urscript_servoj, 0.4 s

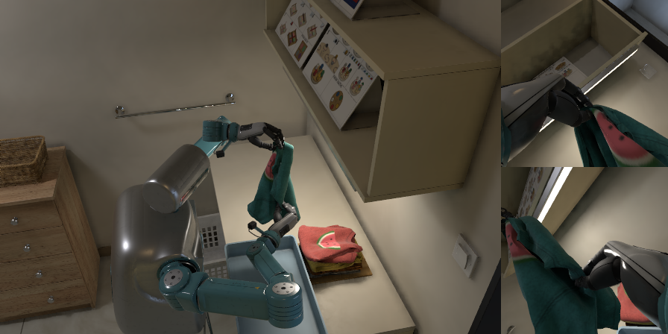R joints 114 35 -116 135 154 56 20, 448 51 341, 11 99 -2, 98 -10 18, 0, tips 13 38 125, 19 49 125, 5 49 126. L joints 110 43 -43 135 50 -90 62, 448 115 536, 74 -26 -62, -58 20 -78, 2, tips 13 -39 123, 22 -54 125, 5 -57 124. Torso joints 262. Base. Camera 136 -1081 1378, 14 79 -60, 98 -20 -3
servoj([1.9904, 0.6141, -2.0292, 2.3613, 2.6932, 0.9809, 0.3535]) # right
rq_move(255) # right
set_thumb([0.013, 0.038, 0.125]) # right
set_index([0.019, 0.049, 0.125]) # right
set_middle([0.005, 0.049, 0.126]) # right
servoj([1.9285, 0.7490, -0.7583, 2.3571, 0.8807, -1.5698, 1.0853]) # left
rq_move(251) # left
set_thumb([0.013, -0.039, 0.123]) # left
set_index([0.022, -0.054, 0.125]) # left
set_middle([0.005, -0.057, 0.124]) # left
set_torso([0.262])
set_base([0.000, 0.000, 0.0000])

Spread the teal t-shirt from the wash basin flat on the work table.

servoj([2.0120, 0.6685, -2.0643, 2.3369, 2.4999, 0.9234, 0.3239]) # right
set_thumb([0.017, 0.061, 0.117]) # right
set_index([0.020, 0.037, 0.120]) # right
set_middle([0.005, 0.043, 0.122]) # right
servoj([1.9338, 0.7540, -0.7502, 2.3526, 0.8930, -1.5693, 1.0780]) # left
rq_move(255) # left
set_thumb([0.016, -0.053, 0.118]) # left
set_index([0.021, -0.046, 0.121]) # left
set_middle([0.005, -0.053, 0.123]) # left
set_torso([0.260])
